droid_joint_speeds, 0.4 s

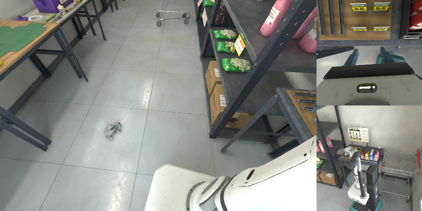R joints 36 5 117 -21 43 53, 407 -322 987, 9 -37 -93, -97 -24 0, 67. Torso joints 389. Base. Camera -4 170 1413, 59 16 -79, 27 -96 0

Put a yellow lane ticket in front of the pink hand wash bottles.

[0.40, 0.24, -0.24, 0.18, -0.02, -0.38, 0.40, 0.000, 0.000, 0.000, 0.000]
